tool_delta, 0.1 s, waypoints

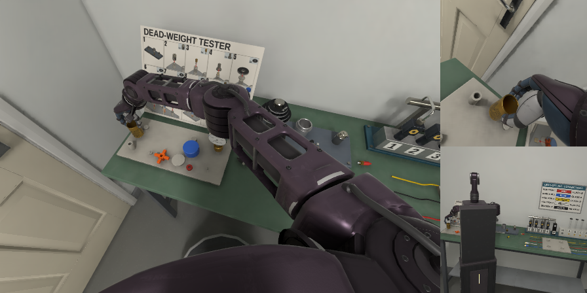R -302 495 404, 0 100 0, -95 0 30, 33, tips 12 16 104, 20 62 106, 6 60 105, -8 34 48, -18 34 43. Base. Head -12 58. Camera 568, 0 85 53, 100 0 0

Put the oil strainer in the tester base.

R497489474500500502485t501514497i499492499m500493498r500500500l500500500 B500500500 E499499
